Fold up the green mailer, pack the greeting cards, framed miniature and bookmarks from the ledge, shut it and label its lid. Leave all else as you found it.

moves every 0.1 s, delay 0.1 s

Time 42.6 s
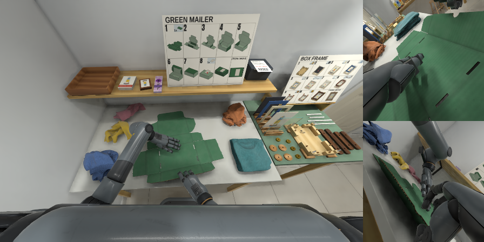C553 R504666286486584553444449565017t517523607i526570609m506544575r487540567e597603210 L471678331500600499400500498027t558397574i533357596m506350606r478358600e428620249 E500553

R498510506 L499517499m500497496
R498507510 L499516498m500502502r500499498
R498502517498500500500 L501512498m500501500r500499498
R498493519496500500500 L502510499m500504503r500499498
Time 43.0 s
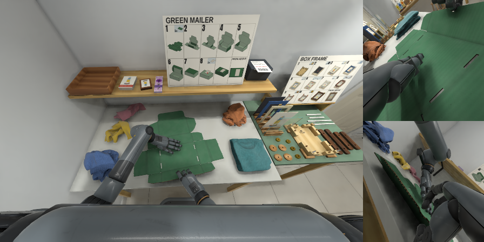C553 R503670290485583553444449565017t517523607i526569609m506544575r487540567e596606214 L472682332505600502400505498029t558397574i533357596m506345600r478356598e429621250 E500553

R498483518495500499500 Lm500504503
R497480518496500499500 Lm500504503r500499498
R497482521496501499500 Lm500504503
R496486524496501499500e486509502 Li500501501m500505503r500499497
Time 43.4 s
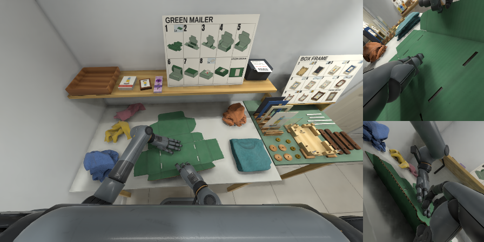C553 R502664298486587548443454568018t518522608i526569609m506544575r487540567e589607208 L472682332506600502400506497030t558397574i533356596m506345599r478356598e429621250 E500553

R495491526496500499500e495511518
R496495520497500499500e501508520 Lm500504501r500502500
Re501504512 L499507498i500503503m500503501r500501499
L499506498m500504504
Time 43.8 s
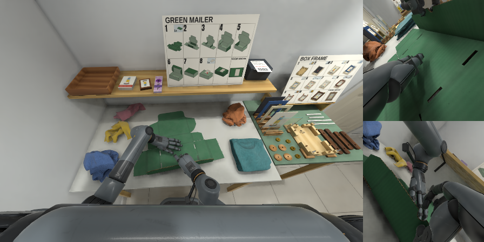C553 R500660305487589543443458570019t518522608i526569609m506544575r487540567e588611213 L472683331505600501400505497031t558397574i534355593m506344595r478355595e429621250 E500553

R500500501500500500500t499502499 Lm500504506
R500500502 Li499505506m500505507
Rt499503499 Li499505507m500505508r500501502
Li499506507m500506508
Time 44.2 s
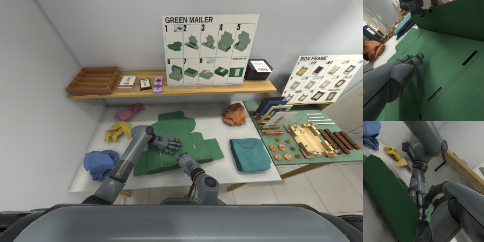C553 R500660305487589543443458571018t517522608i526569609m506544575r487540567e588611214 L472683332505600501400505497031t558397574i534355594m506344595r478355594e429621250 E500553

Li499505506m500506508r500502503
L499509498i499506507m500506508
L498511498m500507509r500502503
R501500507 L498513498
R502500514t499504499 L498514497i499507508
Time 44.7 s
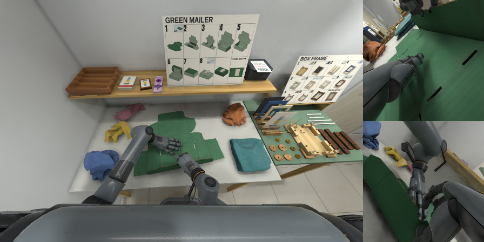C553 R500660306487589543443458571018t517522608i526569609m506544575r487540567e588611215 L472683332506600501400506497031t558397574i534355594m506343596r478355595e429621250 E500553

R501502520499500500500 L499514497m500508510r501504505
R500505524 L499513498i499508509m500509511
R498509525499500499500 Li499508509m500509512r501505507
R498511524t499503499 Li499509509r500503504
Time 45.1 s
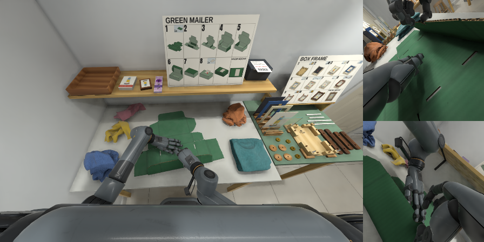C553 R499662314487590542443459571017t517523607i526569609m506544575r487540567e587614223 L473684332508600502400508497031t558397574i534356595m506343596r478355596e429621250 E500553

R498512521 Lm500512513r500503504
R499513517 Li499509509m500513515
R499513512 Lm500514515
R500513510t499501501 Li499508509
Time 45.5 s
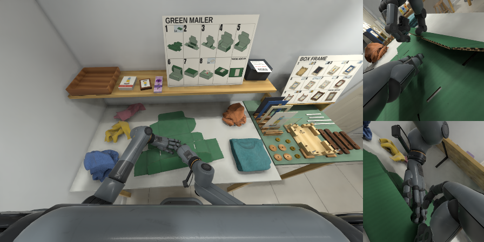C553 R498666320487590542443459571015t517525605i526569609m506544575r487540567e584616228 L472683333508600503400508497029t558397574i533357596m506344599r478356597e429621251 E500553

R500511510 Lm500514514
Rt500499503 L497514498
R500507508t500498504
hold
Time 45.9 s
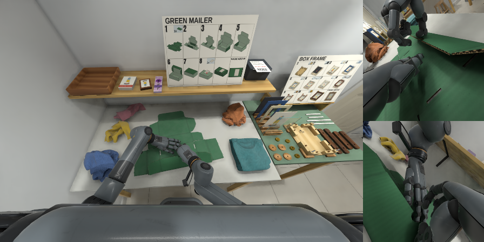C553 R498667321487590541443459571015t517526604i526569609m506544575r487540567e584616229 L472683333509600502400509496029t558397574i533358597m506345599r478356598e429621251 E500553

Rt499497505 Li499507507m500514514
R502493500t499496505
R506473491499500500500t499495506i500501500 Lm500515514
R514464487495501499500t499495504 Li499507506
R520467487490503497500e534482514 Li499507507m500516515
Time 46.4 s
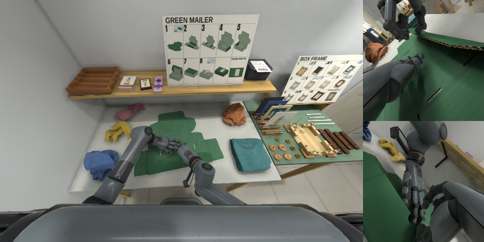C553 R500659317488591540443460572019t517522610i526570609m506544575r487540567e592612227 L473683332509600502400509497029t558397574i533358597m506345599r478356597e429621250 E500553

R523479489485504495500t500498500i500502500e529483520 L493498496
R525490491482505493500t500501498i500501500 L488478495497500510500r500501501
R526495491481505493500t500500497i500502500 L485462493498496508500m500516514
R526496490482505493500t501501498i500501500 L486455489499491505500i500497497m500510508r500498498e496501479
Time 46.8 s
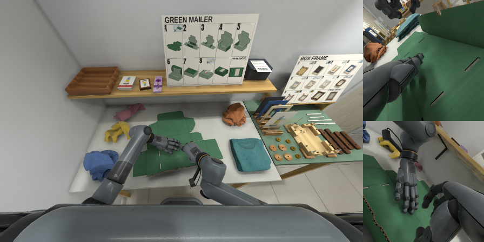C553 R510651311496598520445481582021t517520609i526571609m506544575r487540567e601606233 L469677330504600500400504496019t558397574i532364603m506358611r478358599e426620245 E500553

R527496490482505493500t500499499i500502500 L488458485499486503500i501494494m500493494e501501473
R528498491482506493500t500499500i500501500 L491466483499483502500i501494494m500489491e503501471
R531499494482506493500t500498500i500502500 L493472484499482502500m500489491e505500470
R532501495482507493500 L493475484499482501500m500493493e508500470
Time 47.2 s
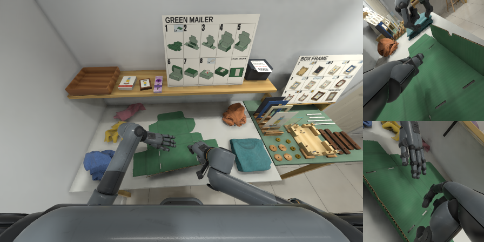C553 R522650307506600493452508587023t517519608i526573609m506544575r487540567e607601239 L465660324501600500403501475025t558397574i533358598m506354608r478356597e427621234 E500553

R537509497486508495500 L493475484500482501500m500495495e507498470
R543521499491510497500 L493476483500482501500e502496471
R534520499496508498500 L494475482500482500500e496494472
R516510499 L494475482500482500500e499494473
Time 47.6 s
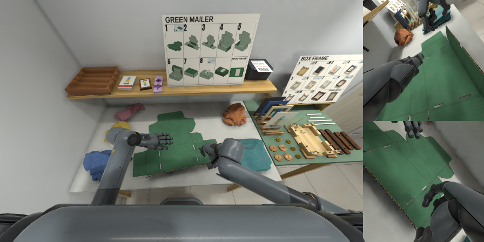C553 R539656305510596475464527589024t517518608i527575609m506544575r487540567e612595236 L462649317500600500414500450028t558397574i533358597m506347602r478356597e429619220 E500553

R502502501 L493476483499482500500e507494474
L493477484499482500500e527496475
L495483489500488500500e533498483
L498493495500495500500e520500494
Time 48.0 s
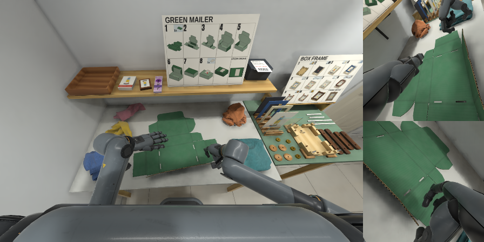C553 R540657305510596475465527590024t517518608i527575609m506544575r487540567e612595236 L460639309501600500430500429028t558397574i533358597m506347602r478356597e438618210 E500553

Le507501500
hold
hold
hold
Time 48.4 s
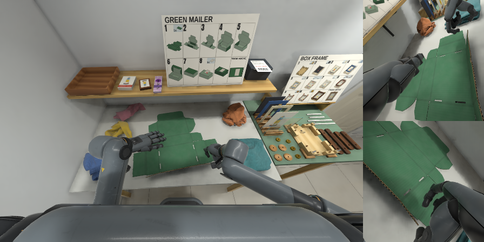C553 R540657305510596475465527590024t517518608i527575609m506544575r487540567e612595236 L459638309501600500431500427028t558397574i533358597m506347602r478356597e439618210 E500553

hold
R500500499 L500500500
R499500500 L499500500
hold
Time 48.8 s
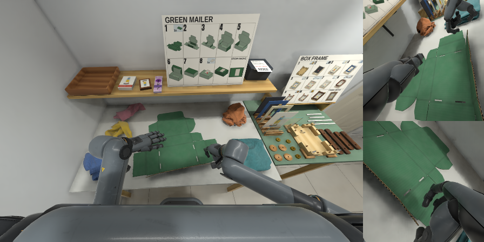C553 R540657305510596475465527590024t517518608i527575609m506544575r487540567e612595236 L459638309500600500431500427028t558397574i533358597m506347602r478356597e439618211 E500553

hold
hold
Lt501501500
Lt512509505i499506507m500512511r500504503
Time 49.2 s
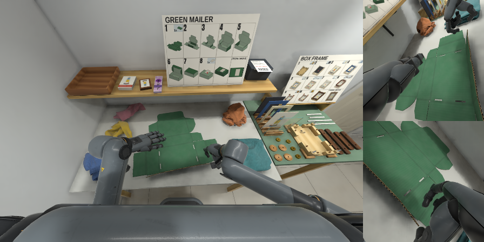C553 R540657305510596475465527590024t517518608i527575609m506544575r487540567e612595236 L459638309500600500431500427028t558397574i533358597m506347602r478356597e439618210 E500553

Lt523534521i498517516m500555524r504534521
Lt512563539i497526521m500595501r508581513
Lt477585544i497525517m500588465r508594473
Lt440585528m500550451r505565453
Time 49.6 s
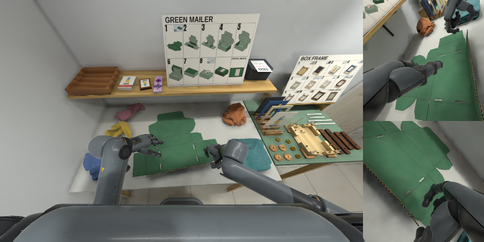C553 R540657305510596475465527590024t517518608i527575609m506544575r487540567e612595236 L459638309500600500431500427028t573456612i530382618m506442607r486438609e439618210 E500553

Li499513506r501522459
Lr500503483
Lt488510497m500501497r500500493
L500502498499498501500t495499500i499505502
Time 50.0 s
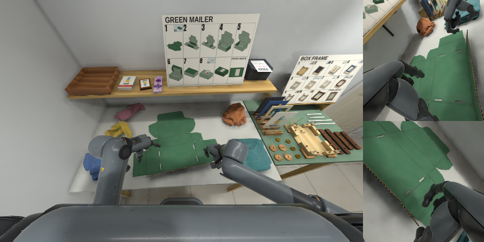C553 R540657305510596475465527590024t517518608i527575609m506544575r487540567e612595236 L459638309500600500431500427070t519511622i529394624m506456575r487460568e439618210 E500553

R500502499 L500507492497491502500i500505501e521496489
R499504498 L500511485495485502500t499493501i499507501e529492480
R499505498 L500513482494482502500t500493501i499506500e517489477
R499504499 L499513482494482503500t500494500i499508500e497489477
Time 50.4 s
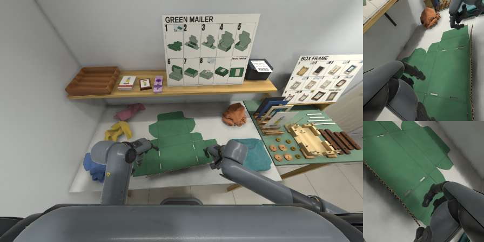C553 R539658305510596475465527590024t517518608i527575609m506544575r487540567e611596236 L458642304498600493446493416059t517505624i528403625m506456575r487460567e447615203 E500553

R498504500 L498513484494482503500t500495500i500505500e485489480
R498504500 L498513485494482502500t500494499i499507497e482490483
R499505500 L498514483494482502500t500494497e483490485
R500505499 L499514482494482502500t500493494i499507492e483490487
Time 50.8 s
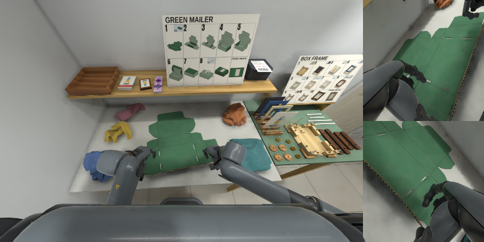C553 R539660304510596475465527590024t517518608i527575609m506544575r487540567e611596236 L458648296498599484471484406047t517497623i527412623m506456575r487460567e441610195 E500553

R500504499 L499514483494483502500t500489486e485491489
R499504499500499500500 L499519484494483502500t500489487i499507490e491492491
R499504499 L498531486494484502500t500492492i500504494e491494493
R499507499t500504500i499496500 L498539488495488502500t500500502i500504498m500500499r500500499e496496495
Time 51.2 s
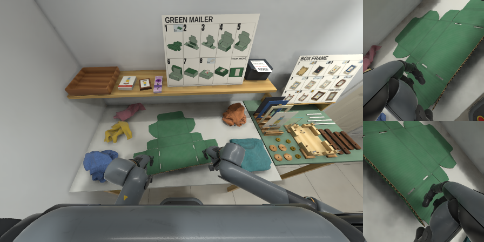C553 R539662304510596475464527589024t517518608i527575609m506544575r487540567e610597236 L457657289500597474496474403030t517484609i527420612m506456575r487460567e435607191 E500553

R500517500t500502499i500498499 L500536493498494501500t500499499i500502497m500500499r500501500
R501522500t500500499i500499500 L501526498t500498498i499507497m500500501r500500501
R500514500t501500500i500499500 L501513500t500494497i499505498m500500501r500500501
R500504500t501502500i500496499m500500499r500500499 Lt500499500i500501499m500500499r500500499
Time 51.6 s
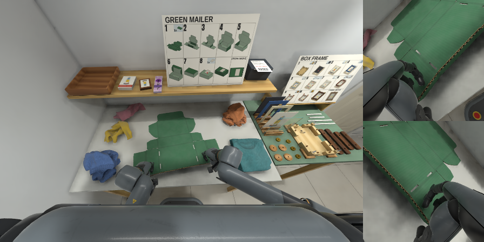C553 R539668304510596474464527589022t517520607i526572609m506544575r487540567e609599235 L457668287501596473502473404024t517482608i526426610m506456575r487460567e436607191 E500553

Rt500499500i500499500 Lt500498499i500503499m500500499r500500499
Rt500504500i500495500m500500501r500500501 Lt500493499i499508499m500500501
Rt500510501m500500501r500500501 L500500500t500489499i499512500m500500501
Rt500510500i500495500 Lt500490500i499505500
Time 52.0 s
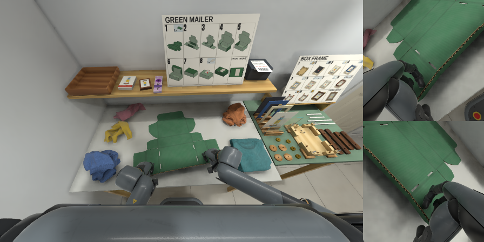C553 R539668304510596475464527589015t518524608i526567609m506544575r487540567e609599235 L457668287501596473502473404014t517475607i526434609m506456575r487460566e436607191 E500553

Rt500502500i500495500 Li499504500
Rt500499499 Lt500504500i500502499m500500499
Rt500499500 Lt500507500i500501500m500500499
Rt500502500 Lt500501500i500501500m500500499
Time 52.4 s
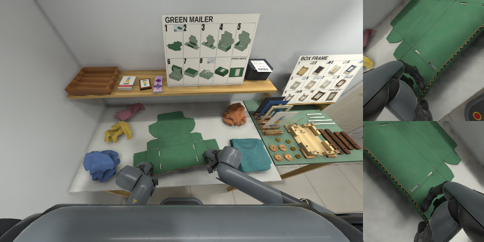C553 R539668304510596475464527589009t518528607i525563609m506544575r487540567e609599235 L457669287501596473502473404011t517474608i525437609m506456574r487460566e436607191 E500553

Rt499500500i500499500 Lt500497500m500500501
Rt500502499i500496499m500500498r500500498 Lt500496500m500500501
Rt500502500i500500501m500500499r500500499 Lt500499499i500502499
Rt500502499i500498499 Lt501497498i500504498m500500498r500500499
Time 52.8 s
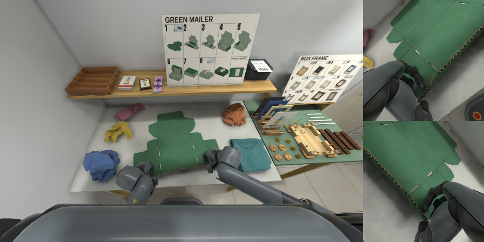C553 R539668304510596475464527589006t517530607i525560608m506544574r487540566e609599235 L457669287501596473502473404008t517471608i525438609m506456575r487460566e436607191 E500553

Rt500501500i500502500m500500501r500500501 Lt500498500i500500501m500500499r500500501
Rt500502500i500496500 Lt500499500i500501500r500499500
Rt500501500i500499500 Lt500497499i500503499m500500498r500500498
Rt501503499i500496499m500500498r500500498 Lt501494498i500506497m500500497r500500497
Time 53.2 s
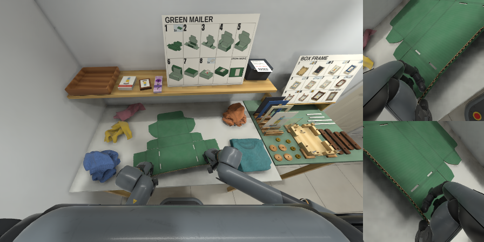C553 R539668304510596475464527589005t517531607i525560609m506544575r487540567e609599235 L457669287501596473502473404005t518469607i525440608m506456574r487459566e436607191 E500553

Rt501507497i500494497m500500497r500500497 Lm500500497r500500497
R500500501500498500500m500500497 L500499501500502500500t501493498i500506498m500500497r500500497
R499498506501491501500t501507497i500494497m500500497r500500497 L499498506501509500500m500500497r500500497
R497497511502484501500t500506498m500500497r500500497 L498497511503516500500i499505498m500500497r500500497
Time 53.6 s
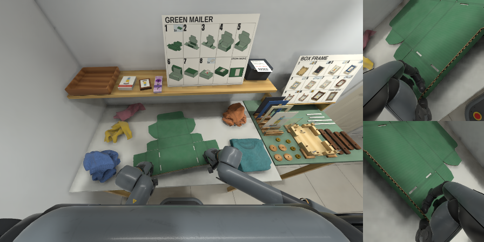C553 R539668305511596476459526587001t518534606i525557608m506544571r487540563e609598237 L457668289499596474496474404001t518466606i525443608m506456569r487460562e433607192 E500553

R495497513503481501500m500500497r500500497 L498497513503519500500t500494498i499506498m500500497r500500497
R494497513503481502500t500505499i499495498m500500497r500500497 L499497514503519499500m500500497
R493497512502481502500m500500497 L501498514503519499500i500506498m500500497r500499498
R492497511502482502500t501505499i500495498m500500497r500501497 L503498513503518499500t500495499m500500497r500499498
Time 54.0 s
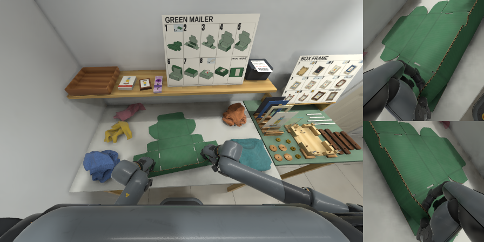C553 R537667311515598484436522573000t517536606i525555607m506544567r487540559e612595245 L457667294493598480469478407000t518465606i525445608m506456566r487459559e423609198 E500553

R491498511502482503500t501506498i500495498m500500497 L504499513503518498500t501494498i500506497m500499498
R490498510502481503500 L505499514502519498500r500499499
R489498509502481503500t501506498i500495498m500501498r500501499 L505499513502519498500t501494498i500506497
R489499508502482503500 L506499512503518498500r500499499
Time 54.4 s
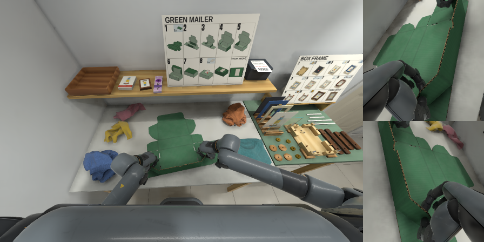C553 R532666315514599491417517553000t517537606i525554607m506544564r487542557e613592253 L459666300490598486444483419000t517463606i525446608m506455564r487458557e413610207 E500553

R489500507501482503500i499495498r500501499 L507500511503518498500
R488501506501481503500t502506498 L509501510502519498500t501494498
R488501505501481503500i500495498 L510501509502519497500i499506497
R488501504501482503500i500495498 L510501509502519497500
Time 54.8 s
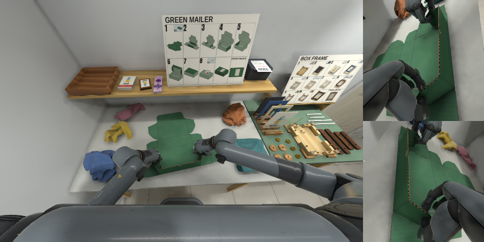C553 R527667318512599497405512529000t517538606i524553608m506545563r486542556e611589262 L462667305490599492424488437000t517462606i525447608m506455564r486457556e406609217 E500553

R488501502500482503500 L510501508502518497500
R487501500500481503500 L511501507501518497500
R487501499500481503500t501507497i499494497 L512501504501518497500
R488501498500482503500 L512500502501519497500e494499521
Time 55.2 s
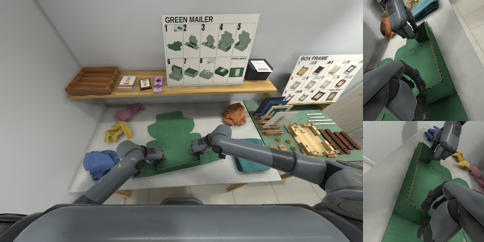C553 R522667319508600500400508501000t517538607i524553608m506545563r486542556e609588270 L467667308493600497409492460000t516462606i524447608m506455564r486457556e401608228 E500553

R489500496500482503500 L513500501501519497500
R489500494499481503500 L513500499501518497500
R489500493499481503500 L512500498500518497500
R490500493499482503500 L512500497500518497500
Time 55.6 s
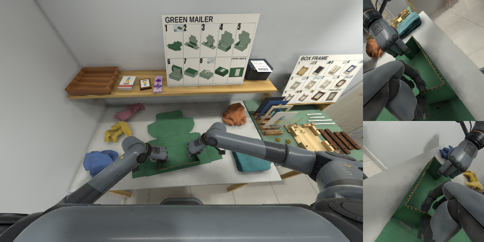C553 R517667317503600501404503474000t516538607i524552608m506545563r486542556e605588276 L473667308497600500401497487000t516462606i524448608m506455564r486457556e399608236 E500553

R491500492499482502500 L512500496500518497500
R492500491499482501500 L511500494500519498500
R493500490499481501500 L511500493499519499500
R494500493500485500500 L508501497499517499500
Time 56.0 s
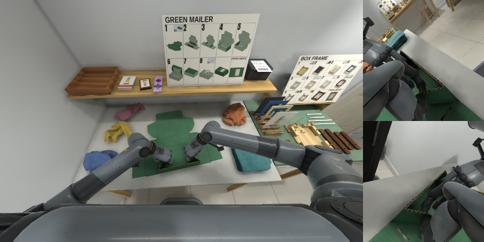C553 R513667313500600500414500448000t516538607i524552608m506545563r486542556e600589281 L477667305500600500401500515000t516462606i524448608m506455564r486457556e398607245 E500553

R493499503500496500500 L501501510500514499500
R492499512500505500500 L495501523500511500500
R491500516500509500500 L493501529500509500500
R492500515500509500500 L494501526500508500500t502493498i500505497
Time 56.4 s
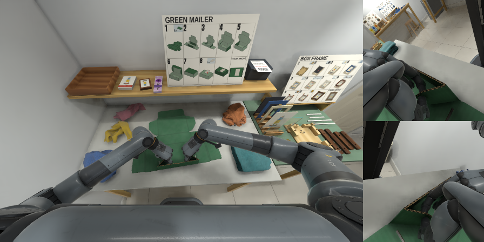C553 R511667317500600500414500450000t516538607i524552608m506545563r486542556e598590283 L476668312500600500405500533000t517463606i524448608m506455564r486457556e400606256 E500553

R494500508 L497501516
L500501506500501500500
hold
hold
